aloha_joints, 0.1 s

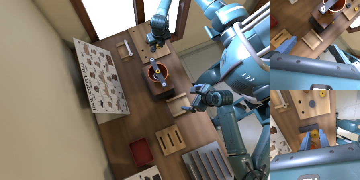R joints 109 77 -99 128 -81 95 -39, 338 -307 198, 0 0 -100, -100 0 0, 26. L joints 100 37 -83 139 -98 73 -129, 317 17 238, 28 -41 -87, -82 -58 0, 110. Torso joints 379. Base. Camera 576 215 1241, -3 -31 -95, -93 37 -9
[1.741, 0.640, -1.452, 2.424, -1.711, 1.269, -2.247, 1.00, 1.895, 1.347, -1.730, 2.236, -1.420, 1.651, -0.680, 0.23, 0.379, 0.000, 0.000, 0.000]

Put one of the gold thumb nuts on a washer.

[1.741, 0.640, -1.452, 2.424, -1.711, 1.269, -2.247, 1.00, 1.908, 1.226, -1.696, 2.165, -1.374, 1.665, -0.630, 0.17, 0.379, 0.000, 0.000, 0.000]
